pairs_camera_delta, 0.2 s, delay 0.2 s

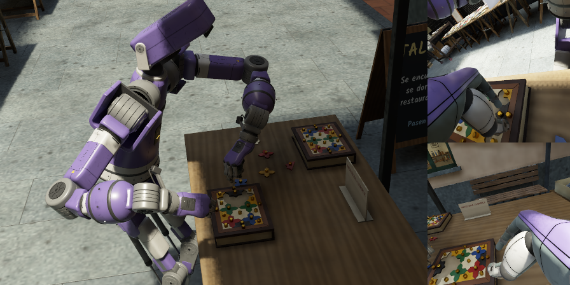R -27 179 1505, 23 23 94, 97 5 -25, 15, tips 15 26 124, 15 68 125, 6 44 74, -10 40 66. L 75 119 1810, 8 86 51, 72 -41 56, 13, tips 14 -28 125, 15 -66 125, 7 -44 74, -10 -40 66. Base. Camera 1135, -9 -85 -51

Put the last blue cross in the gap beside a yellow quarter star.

R: position x=+0 y=+0 z=+0 grip=-1 thumb thumb_x=+0 thumb_y=+0 thumb_z=+0 index index_x=+0 index_y=+0 index_z=+0 middle middle_x=+0 middle_y=+0 middle_z=+0 ring ring_x=+0 ring_y=+0 ring_z=+0 | L: position x=+4 y=-13 z=+21 rotation rx=-1.3 ry=-13.9 rz=-8.5 grip=-1 thumb thumb_x=+0 thumb_y=+0 thumb_z=+0 index index_x=-1 index_y=+0 index_z=+0 middle middle_x=+0 middle_y=+0 middle_z=+0 ring ring_x=+0 ring_y=+0 ring_z=+0 | base forward=+0 left=+0 turn_left=+0.0
